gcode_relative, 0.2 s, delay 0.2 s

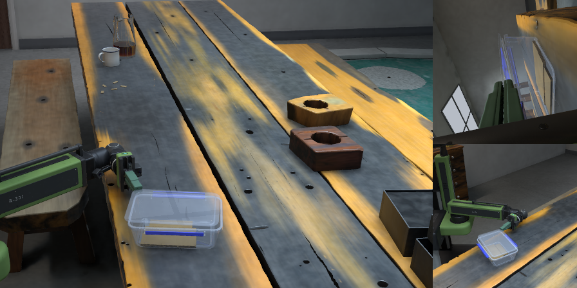R 424 -339 85, -58 -81 3, -2 -3 -100, 2. Camera -810 -1292 969, 79 44 -43, 51 -86 4

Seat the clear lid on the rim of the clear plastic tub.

G91 G1 X0.6 Y1.3 Z0.0 A0.0 B0.0 C0.0 S14.1
